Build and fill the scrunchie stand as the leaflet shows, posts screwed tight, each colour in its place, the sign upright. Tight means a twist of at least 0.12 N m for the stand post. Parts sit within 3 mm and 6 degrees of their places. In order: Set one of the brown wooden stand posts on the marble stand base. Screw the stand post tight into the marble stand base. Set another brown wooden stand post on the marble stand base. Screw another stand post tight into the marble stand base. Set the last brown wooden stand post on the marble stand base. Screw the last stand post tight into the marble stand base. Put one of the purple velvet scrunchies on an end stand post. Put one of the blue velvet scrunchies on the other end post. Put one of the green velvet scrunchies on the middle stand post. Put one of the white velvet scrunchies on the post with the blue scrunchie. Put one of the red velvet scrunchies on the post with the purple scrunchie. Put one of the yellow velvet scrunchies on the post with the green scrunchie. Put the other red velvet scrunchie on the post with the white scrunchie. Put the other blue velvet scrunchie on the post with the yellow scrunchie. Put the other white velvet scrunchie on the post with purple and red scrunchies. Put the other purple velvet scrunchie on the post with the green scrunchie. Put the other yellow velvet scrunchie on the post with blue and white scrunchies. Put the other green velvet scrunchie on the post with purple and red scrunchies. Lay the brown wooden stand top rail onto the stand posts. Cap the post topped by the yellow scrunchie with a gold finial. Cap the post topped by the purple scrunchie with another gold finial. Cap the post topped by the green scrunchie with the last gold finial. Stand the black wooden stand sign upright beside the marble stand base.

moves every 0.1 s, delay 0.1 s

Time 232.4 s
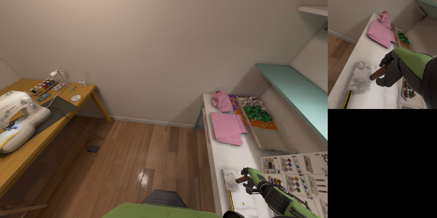C548 R612678278500600499535501594039t515520624i524574626m507574625r490540566e618580202 E505548

R500500500501480500500
R500500500501483500500
R500500500501487500500
R500499500501492500500
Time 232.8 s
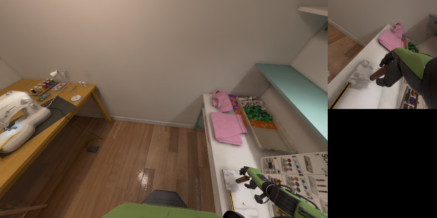C548 R612678278500600501508499600039t515520624i524574626m507574625r490540566e620576205 E505548

hold
hold
R500500500
hold
Rt500508500i500491500m499492500
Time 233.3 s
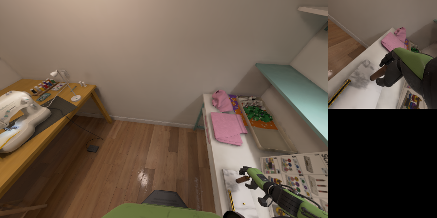C548 R612678278500600501503499600039t515520624i524574626m507574625r490540566e621576205 E505548

Rt500504500i500497500m499498500
Rt502518496i499490498m499491497r500501498
Rt500503500i500494500m500495500r500500501
Ri500495500m500496501r500500501
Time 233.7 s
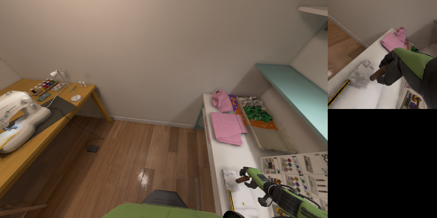C548 R612678278500600501504499600020t516531623i523565625m506566624r490540565e621576205 E505548

Rt499493502i500503501m501498502
Rt500505499i499496499m500498499
Rt502522492i498488496m500490495r500500497
Rt504536484i498480493m499484492
Rt503528488i498484494m499487494r500500497
